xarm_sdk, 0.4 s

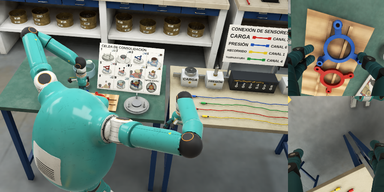R 297 -383 162, 0 0 -100, 0 100 0, 126, tips 0 -75 146, 12 74 147, -12 74 147. L 303 291 53, -1 -1 -100, 73 68 -2, 85, tips 0 52 146, 12 -51 147, -12 -51 147. Base. Camera -615 -771 1260, 62 42 -66, 58 -81 4
right.set_servo_cartesian([296.7, -382.8, 161.8, 179.9, -0.2, -179.9])
right.set_gripper_position(850)
right.move_thumb(0.0, -74.9, 145.6)
right.move_index(11.5, 73.7, 146.7)
right.move_middle(-11.5, 73.7, 146.7)
left.set_servo_cartesian([303.5, 290.9, 53.1, -179.0, 0.2, 133.1])
left.set_gripper_position(576)
left.move_thumb(0.0, 51.8, 145.6)
left.move_index(11.5, -50.7, 146.7)
left.move_middle(-11.5, -50.6, 146.9)
base.move(0.0, 0.0, 0.0)

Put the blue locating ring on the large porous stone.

right.set_servo_cartesian([296.8, -382.9, 161.7, 179.9, -0.2, -179.9])
right.move_index(11.5, 73.6, 146.8)
right.move_middle(-11.5, 73.6, 146.8)
left.set_servo_cartesian([303.9, 291.1, 48.8, -179.0, 0.2, 133.0])
left.set_gripper_position(580)
left.move_thumb(0.0, 51.6, 145.6)
left.move_index(11.5, -51.1, 146.6)
left.move_middle(-11.5, -50.5, 146.8)
base.move(0.1, 0.0, 0.0)
